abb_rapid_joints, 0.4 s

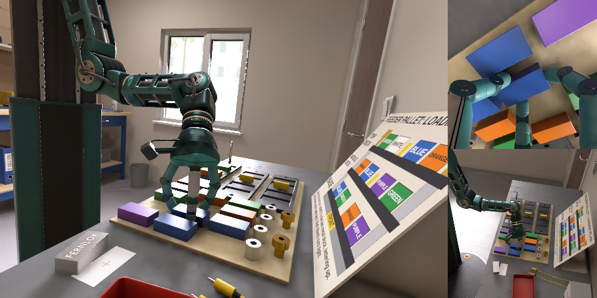R joints -26 11 83 -36 -75 -114, 462 115 33, 0 0 -100, -80 60 0, 47, tips 0 -27 154, 35 20 153, -24 14 154. Torso joints 827. Base. Camera 799 -158 235, -69 71 -17, 70 71 10
MoveAbsJ [-25.8,10.6,82.9,-36.2,-75.4,-113.9], vmax, fine, tool0;
g_MoveTo 46.6;
Set_thumb [0.0,-26.6,153.6];
Set_index [35.4,20.4,153.2];
Set_middle [-23.7,13.7,153.9];
Set_torso [826.9];
Set_base [0.0,0.0,0.0];

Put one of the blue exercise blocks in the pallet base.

MoveAbsJ [-25.9,10.5,83.6,-36.1,-75.9,-114.2], vmax, fine, tool0;
g_MoveTo 29.5;
Set_thumb [0.0,-14.5,147.9];
Set_index [22.4,12.4,148.4];
Set_middle [-8.7,5.7,145.2];
Set_base [-0.1,0.0,0.0];
